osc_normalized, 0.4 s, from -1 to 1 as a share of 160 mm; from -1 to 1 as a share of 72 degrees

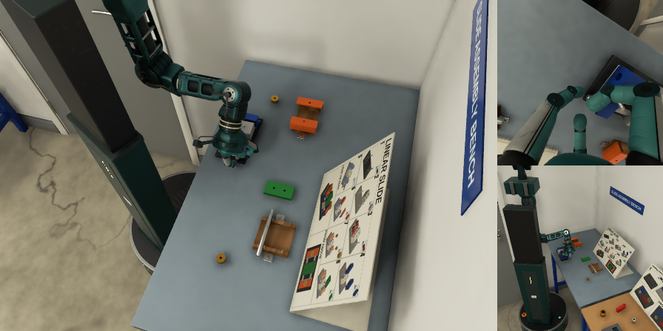R 101 -291 36, 0 0 -100, 92 40 0, 10, tips 0 0 152, 17 10 113, -17 10 112. Base. Camera -326 -876 1128, 34 42 -84, 70 -71 -6

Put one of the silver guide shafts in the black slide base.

[0.007, 0.005, 0.043, -0.005, 0.000, 0.202, 0.87, 0.000, 0.000, 0.000, 0.000, 0.000, 0.000, 0.000, 0.000, 0.000, -0.001, 0.000, -0.001]
